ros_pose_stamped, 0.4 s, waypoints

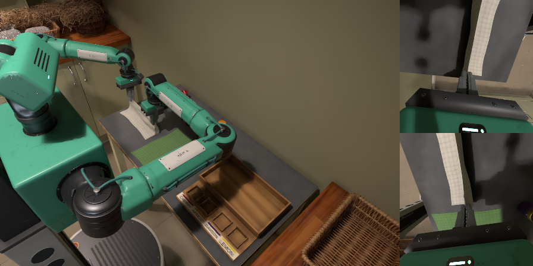R 461 147 74, -10 10 -99, 100 -1 -10, 2. L 469 361 74, -10 -10 -99, -100 2 10, 2. Base. Camera 40 -624 863, 48 52 -71, 76 -65 3
right_pose: {position: {x: 0.4610, y: 0.1474, z: 0.0744}, orientation: {x: -0.710, y: -0.701, z: -0.001, w: 0.071}}
right_gripper: {position: 0.0024}
left_pose: {position: {x: 0.4694, y: 0.3614, z: 0.0737}, orientation: {x: 0.701, y: -0.710, z: 0.002, w: 0.072}}
left_gripper: {position: 0.0024}
base: {forward: 0.0000, left: 0.0000, turn_left: 0.000}

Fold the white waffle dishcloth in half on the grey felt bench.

right_pose: {position: {x: 0.5244, y: 0.1460, z: 0.0227}, orientation: {x: -0.710, y: -0.701, z: -0.004, w: 0.069}}
right_gripper: {position: 0.0000}
left_pose: {position: {x: 0.5327, y: 0.3612, z: 0.0227}, orientation: {x: 0.701, y: -0.710, z: 0.005, w: 0.068}}
left_gripper: {position: 0.0017}
base: {forward: -0.0001, left: 0.0000, turn_left: 0.000}
